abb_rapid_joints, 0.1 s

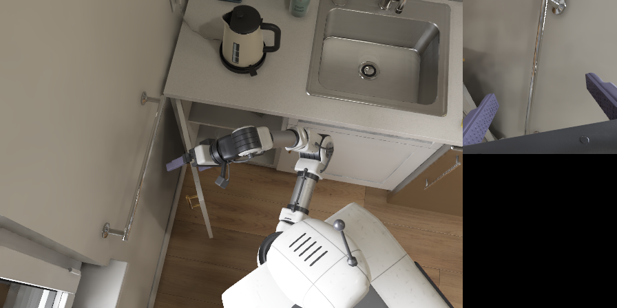R joints 57 90 -32 123 -65 90 -85, 585 83 1238, 36 64 -68, 17 67 72, 110. Torso joints 608. Camera 158 211 2470, 30 -19 -94, -56 -83 -1
MoveAbsJ [57.2,90.1,-32.2,122.8,-65.4,90.4,-85.0], vmax, fine, tool0;
g_MoveTo 110.0;
Set_torso [607.5];

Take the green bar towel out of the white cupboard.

MoveAbsJ [65.4,92.0,-38.3,125.9,-71.8,91.6,-93.4], vmax, fine, tool0;
